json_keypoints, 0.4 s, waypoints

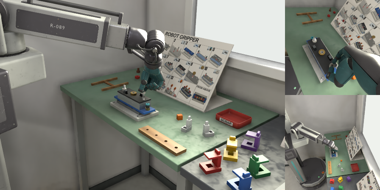R 398 -330 96, -35 16 -92, 93 21 -31, 0, tips 18 34 104, 19 60 104, 7 33 78, -8 30 70, -17 31 62. Base. Camera -479 -951 529, 75 54 -38, 58 -81 0
{"arm": {"points": [439.8, -349.7, 207.3, 388.9, -332.3, 99.6, 407.4, -328.0, 93.4], "thumb": [18.4, 34.2, 104.5], "index": [18.8, 60.1, 104.4], "middle": [6.6, 33.3, 77.5], "ring": [-7.9, 30.1, 70.2], "little": [-17.2, 31.4, 62.4]}, "base": [0.0, 0.0, 0.000]}

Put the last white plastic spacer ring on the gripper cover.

{"arm": {"points": [440.5, -350.4, 202.2, 388.4, -332.9, 95.1, 406.8, -328.6, 88.7], "thumb": [17.9, 36.8, 102.1], "index": [18.8, 57.6, 103.0], "middle": [6.6, 33.4, 77.4], "ring": [-8.4, 29.7, 68.6], "little": [-16.5, 31.1, 62.6]}}
